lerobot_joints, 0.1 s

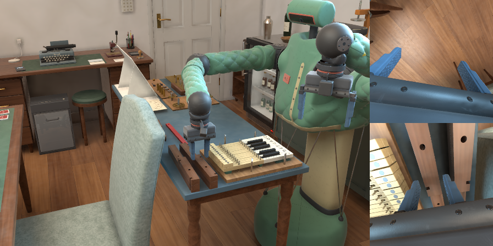R joints 94 -8 -92 65 -85 89 -17, 793 344 890, 0 0 -100, 100 0 0, 44. L joints 149 82 -122 91 98 -116 48, 598 752 1165, 0 0 -100, -64 77 0, 110. Torso joints 524. Camera 1269 1499 1557, -31 -86 -39, -94 35 -2
{"right_j1.pos": 94.3, "right_j2.pos": -8.2, "right_j3.pos": -92.4, "right_j4.pos": 64.6, "right_j5.pos": -85.3, "right_j6.pos": 88.8, "right_j7.pos": -17.2, "right_grip.pos": 40, "left_j1.pos": 149.1, "left_j2.pos": 82.1, "left_j3.pos": -121.7, "left_j4.pos": 91.2, "left_j5.pos": 97.5, "left_j6.pos": -116.1, "left_j7.pos": 48.5, "left_grip.pos": 100, "t1.pos": 524.0}

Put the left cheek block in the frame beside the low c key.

{"right_j1.pos": 93.6, "right_j2.pos": -8.2, "right_j3.pos": -92.9, "right_j4.pos": 64.7, "right_j5.pos": -85.8, "right_j6.pos": 88.0, "right_j7.pos": -17.1, "right_grip.pos": 40, "left_j1.pos": 149.1, "left_j2.pos": 82.1, "left_j3.pos": -121.7, "left_j4.pos": 91.2, "left_j5.pos": 97.5, "left_j6.pos": -116.1, "left_j7.pos": 48.5, "left_grip.pos": 100, "t1.pos": 524.0}
